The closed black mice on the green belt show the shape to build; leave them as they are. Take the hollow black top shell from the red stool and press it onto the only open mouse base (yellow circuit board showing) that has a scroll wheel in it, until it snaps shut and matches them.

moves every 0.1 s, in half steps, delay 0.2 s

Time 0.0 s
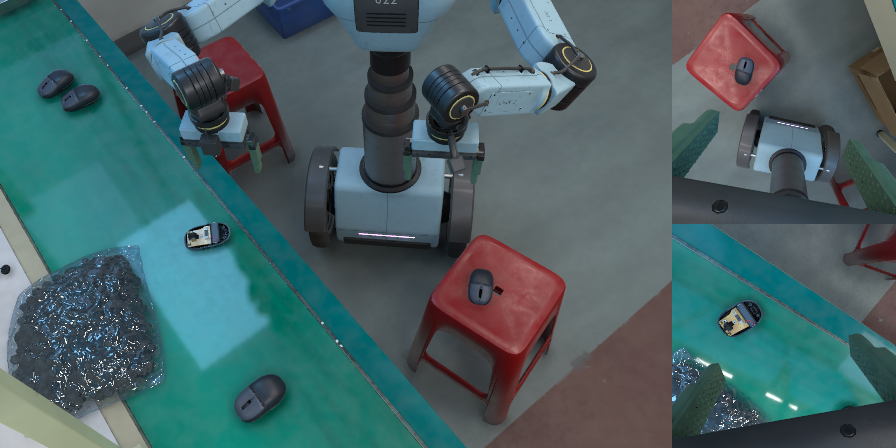C557 R426731441500600500599500486110e397705503 L528735431500600500401500514110e585710467

hold
R500504500 L500504500
R500512500e500512500 L500512500e500512500
R500522500e500524500 L500522500e500524500
R500534500e500534500 L500534500e500534500
R500542500e500540500 L500542500e500540500
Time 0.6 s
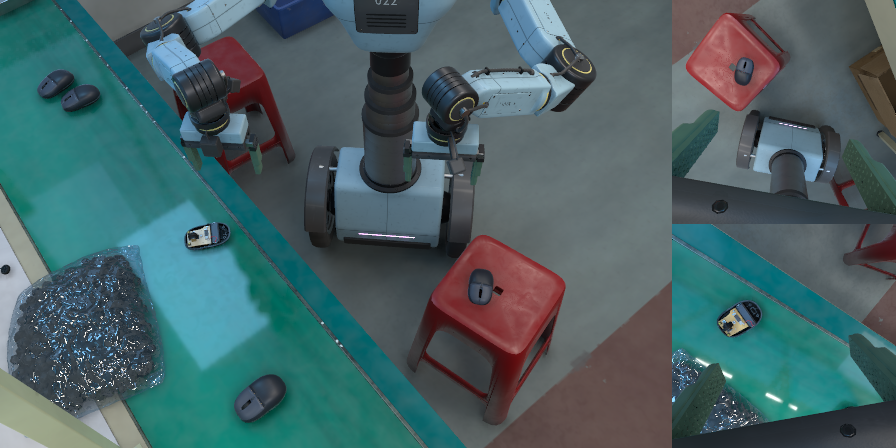C557 R426733441500600500599500486110e397706503 L528736431500600500401500514110e585711467

R500550500e499544502 L500548500e502544500
R500552500e499546502 L500550500e502546500
R500548500e500546500 L500548500e500548500
R500542500e500546500 L500544500e500546500
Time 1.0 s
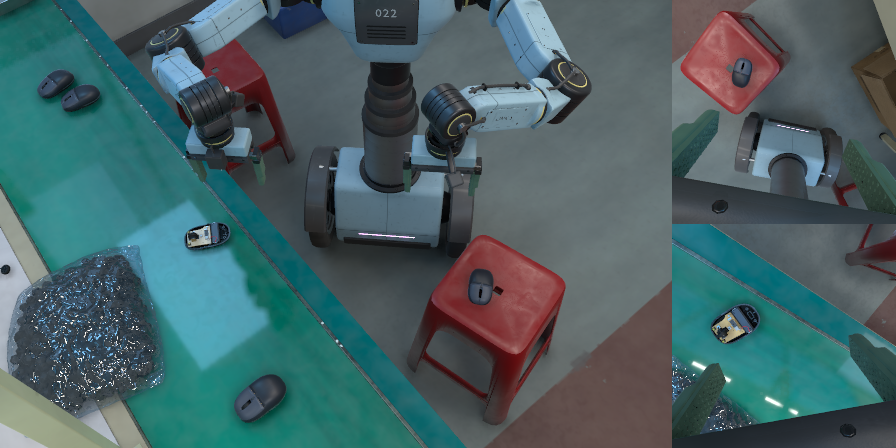C557 R426743441500600500599500486110e397715503 L528746431500600500401500514110e586720467

R500544500e500546500 L500546500e500546500
R500546500e500546500 L500546500e500546500
R500546500e500546500 L500544500e500546500
R500544500e500544500 L500542500e500544500
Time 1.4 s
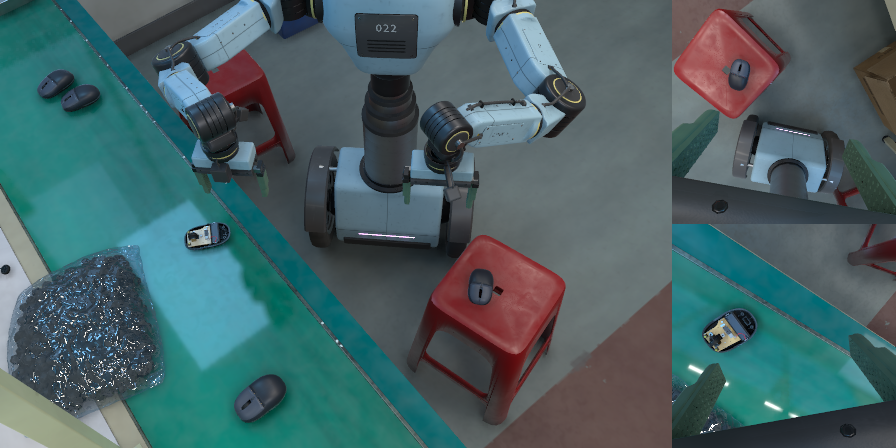C557 R427753441500600500599500486110e397725503 L528756431500600500401500514110e586730467

R500546500e500546500 L500546500e500546500
R500546500e500546500 L500546500e500546500
R500546500e500546500 L500546500e500546500
R500544500e500544500 L500544500e500544500
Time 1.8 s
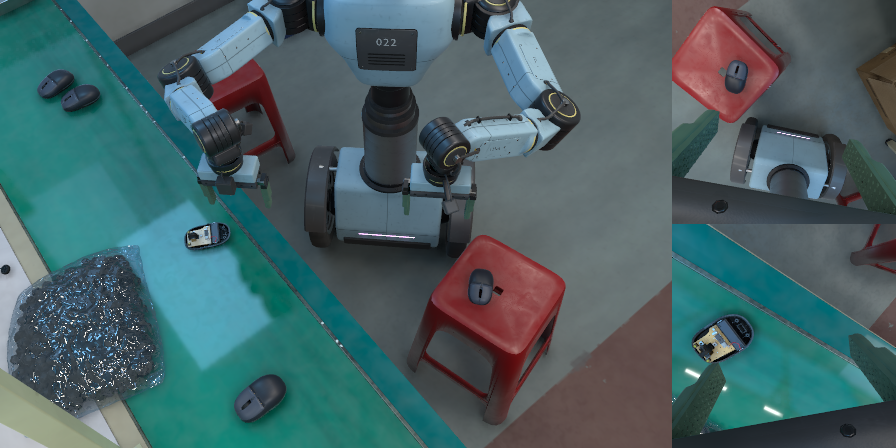C557 R426763441500600500599500486110e397734503 L528766431500600500401500514110e586740467

R500542500e500544500 L500544500e500544500
R500542500e500544500 L500544500e500542500
R500538500e500540500 L500538500e500538500
R500536500e500536500 L500536500e500536500
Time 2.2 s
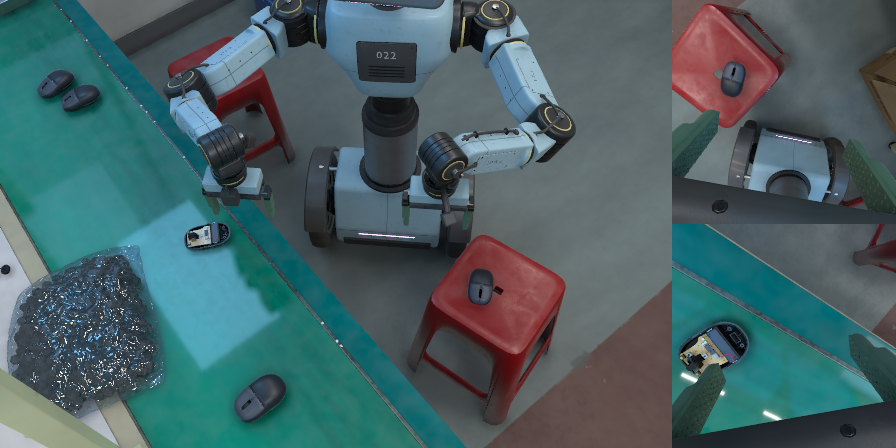C557 R426772441500600500599500486110e397744503 L528776431500600500401500514110e586749467

R500532500e500534500 L500532500e500536500
R500526500e501530498 L500526500e498530499
R500514500e501518498 L500512500e498518499
hold
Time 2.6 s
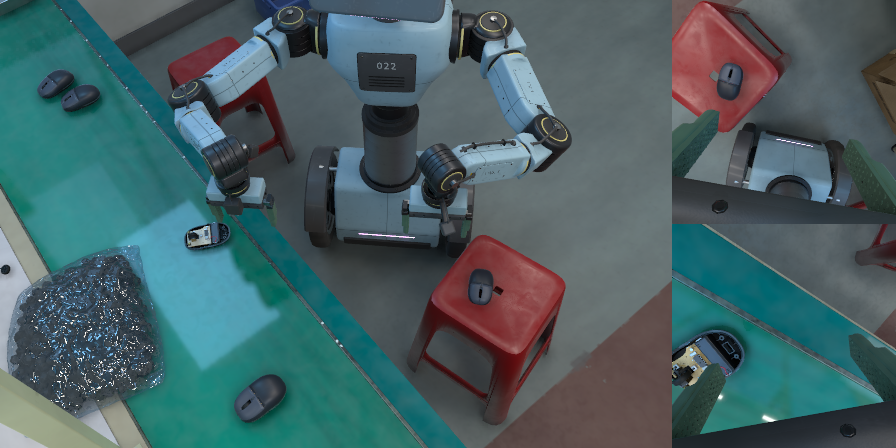C557 R426779441500600500599500486110e397752503 L528783431500600500401500514110e586757467

hold
hold
hold
L502506501
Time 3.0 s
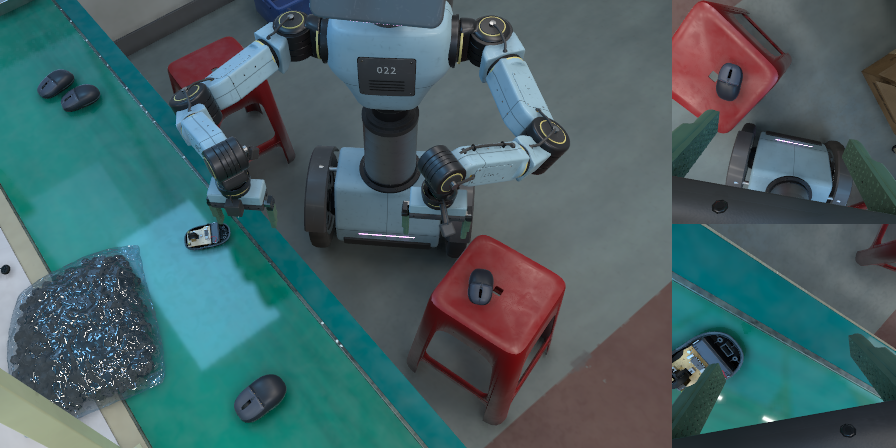C557 R427780441500600500599500486110e397754503 L528783431500600500401500514110e585759467

L512530506e526502506
L525556509500502500500e546502512
L538582512500504500500e564502520
L545600516500504500500e569516525
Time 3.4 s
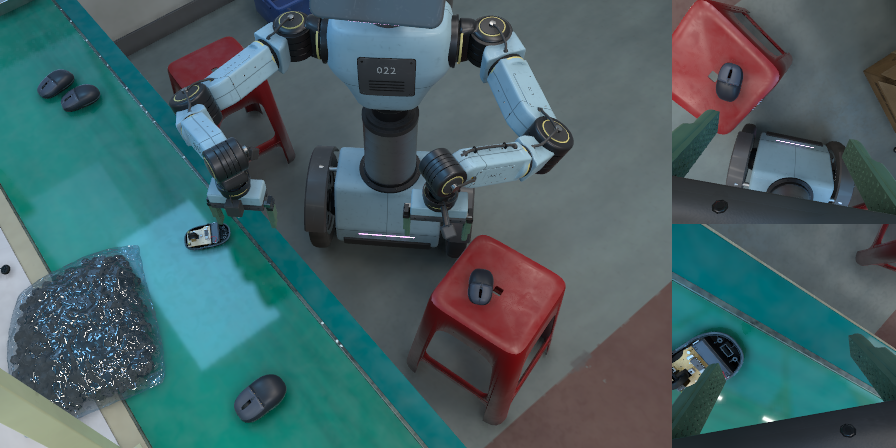C557 R426781441500600500599500486110e397755503 L529788431500600500401500514110e587760468

L548610520500504500500e562538527
L548610520500504500500e554550529
L547606518500504502500e548548532
L548610520500504500500e545546533
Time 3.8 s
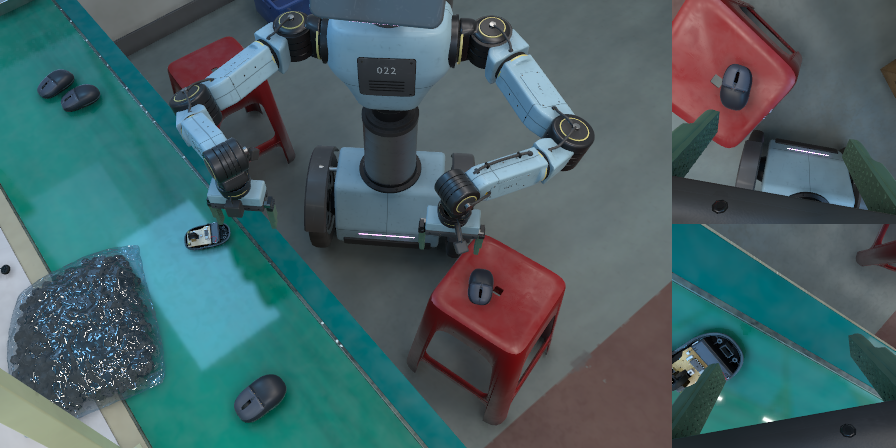C557 R426781441500600500599500486110e397755503 L539809435500600500401500517110e601764472

L548610520500504500500e539548536
L548610520500506500500e535552537
L549608517
L547604518500504500500
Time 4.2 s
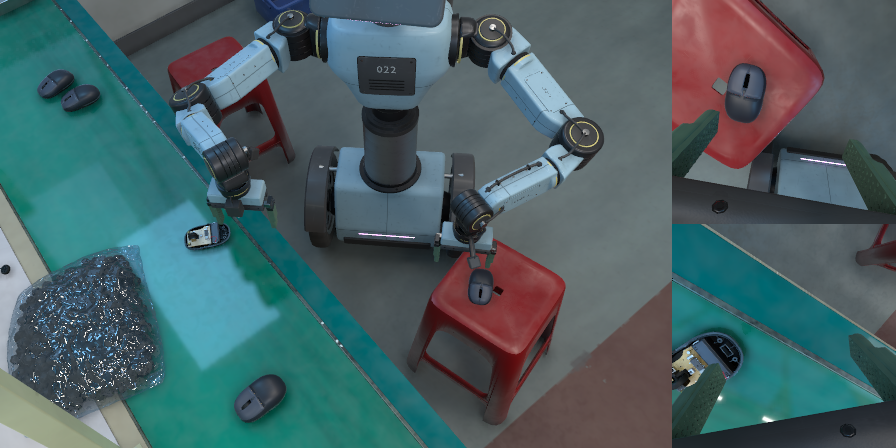C557 R426780441500600500599500486110e397754503 L549833439500600500402500520110e610774479

L538582514
L527558510500502500500
L512530506
hold
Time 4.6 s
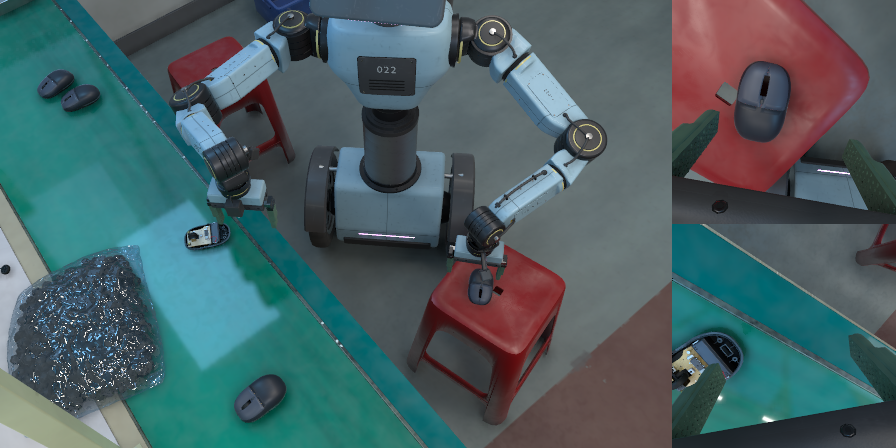C557 R427780441500600500599500486110e397754503 L558852442500600500403500523110e616783486

hold
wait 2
L510510498500500500492
L520522497500500500481
L524534498
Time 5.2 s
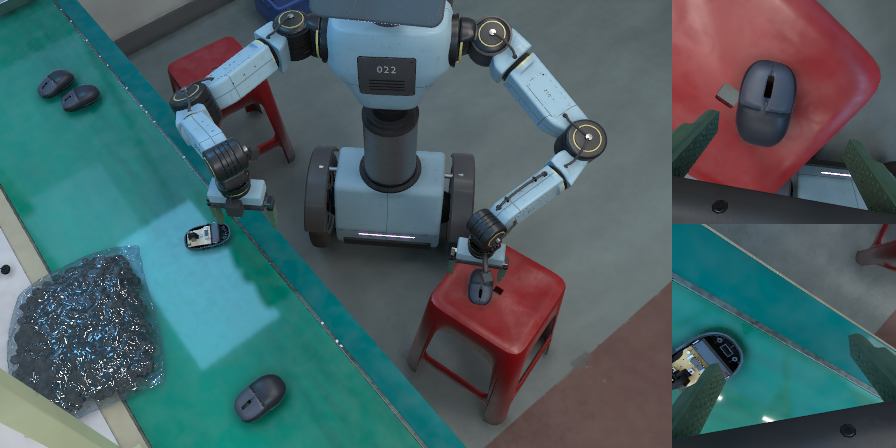C557 R426780441500600500599500486110e397754503 L559855442500600500403500523110e617784487

L522540499500498500491
L514542499
L508538498
L501532498
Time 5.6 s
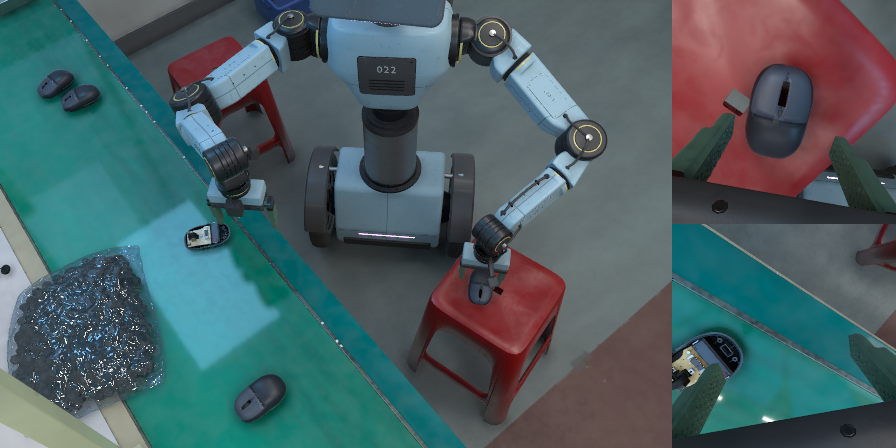C557 R426780441500600500599500486110e397754503 L563861442500600500403500523083e618786489

L500524498
L500518500
L500514502
hold
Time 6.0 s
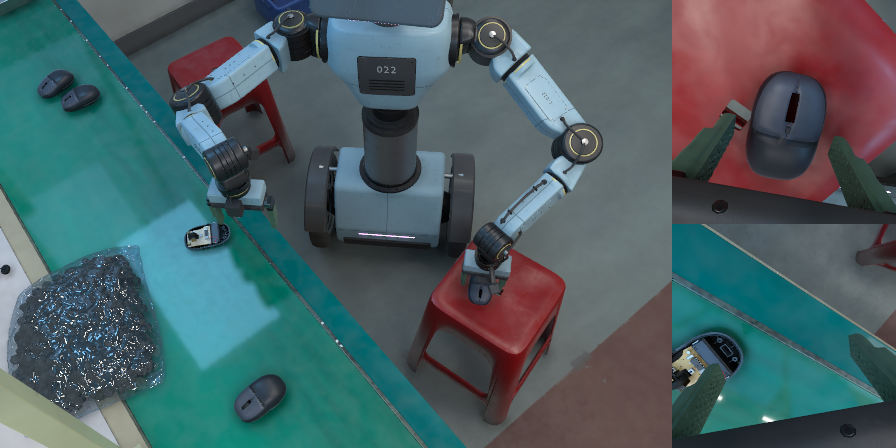C557 R426781441500600500599500486110e397754503 L564868441500600500403500522083e616789489

hold
L500500498500500500460
L500500498500500500460
L498500500500500500460
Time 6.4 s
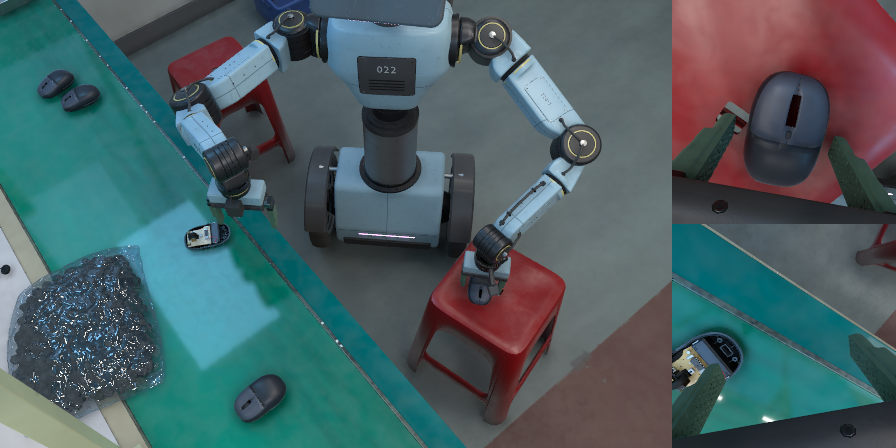C557 R426781441500600500599500486110e397754503 L565870442500600500403500522083e616790490

L500498500500500500460
L500498500500500500490
L500490500500500500490
L500478500500500500490
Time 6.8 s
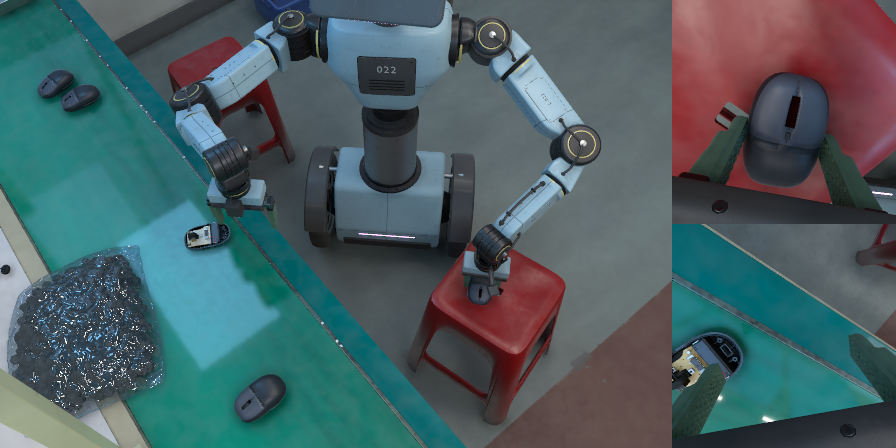C557 R426781441500600500599500486110e397754503 L564870442500600500403500522063e616790489

L500466500
L500462500e509478496
L500476502
hold
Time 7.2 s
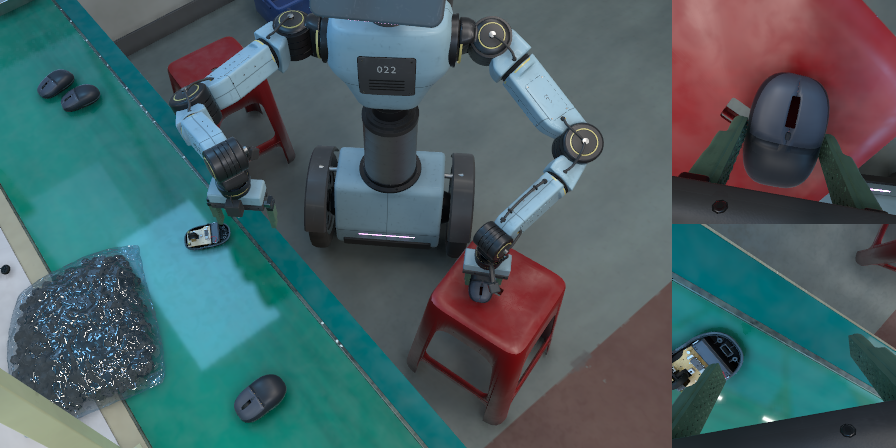C557 R426781441500600500599500486110e397754503 L564865442500600500403500522063e618787489

hold
hold
R523504501504510499500 L495500497500486500500
R550508503506520499500e519486485 L490500494500468500500e496504499
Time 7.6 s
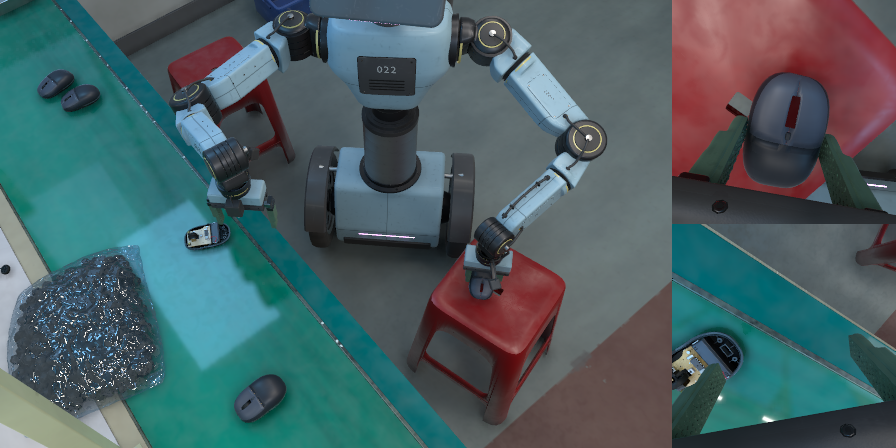C557 R426781441500600500599500486110e397754503 L564863442500600500403500522063e618786489

R573510504508528498500e525474482 L486500491500454500500
R584510507510534498500e530462479 L483498490500448500500
R592514505513538495500e538460477 L481500490500444500500
R595514504511538493500e542462476 L481500490498442500500
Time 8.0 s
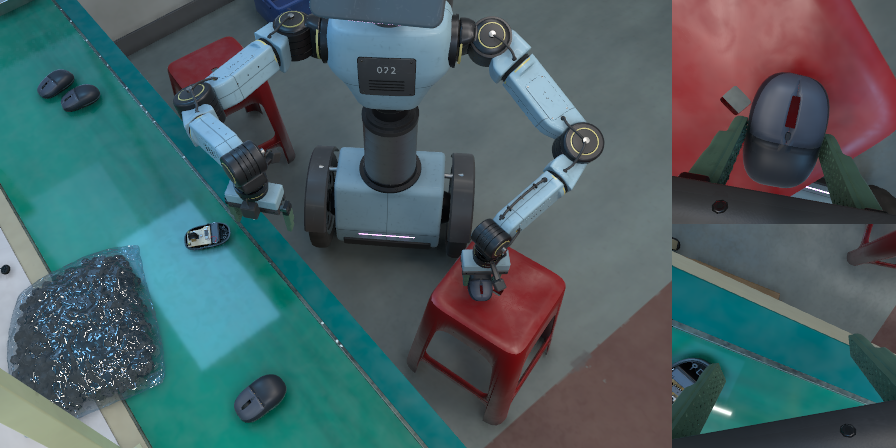C557 R440783442502600506595500467110e402750499 L562863440500600500400500492063e615787488

R594514505511538493500e544482475 L482504492500442500500
R593510503511538493500e545496473 L481502490500442500500
R593512503510538491500 L486510491500442500500
R595512504508538492500 L490514492498444500500
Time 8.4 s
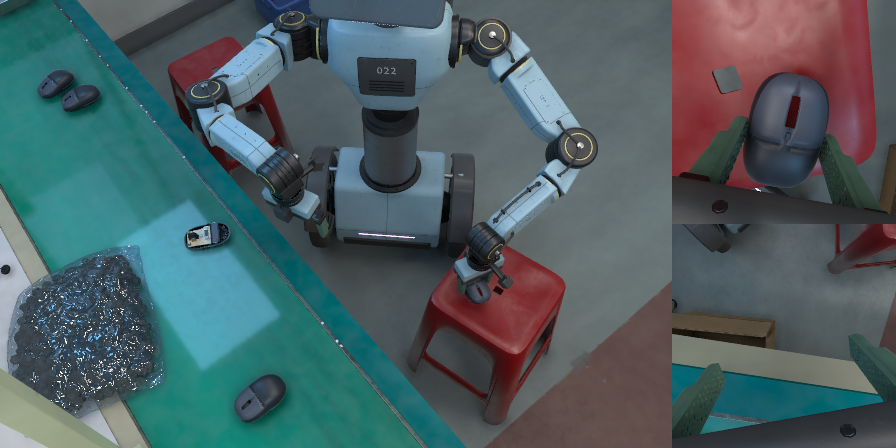C557 R461785442509599513581500442110e411745494 L558863438500600500413500451063e612790486

R597514502508538492500 L495516497500460500500
R597512500508538490500 L498512499500476500500
R597512502507538488500 L500518500
R593510503506536490500 L500522500500496500500
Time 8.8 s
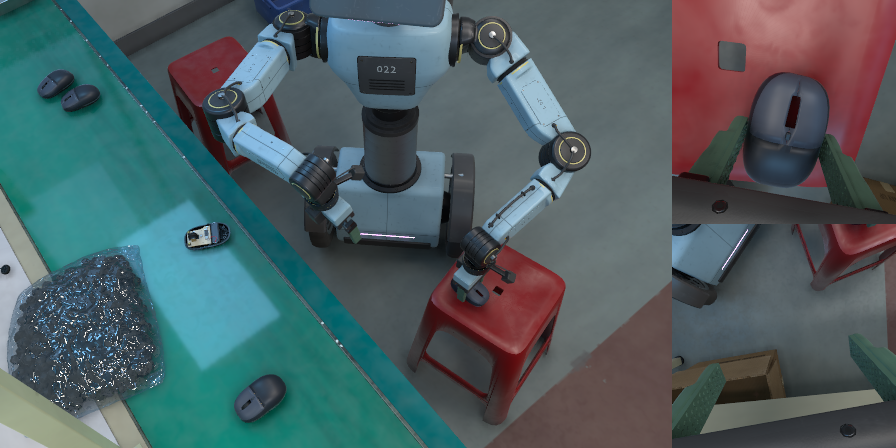C557 R479788442517597515565500424110e419746489 L556866437500600500431500428063e610792486

R577510503504530493500 L500520500
R556506501503522493500 L500514500500500500525
R529504501501512496500 L500508500
hold
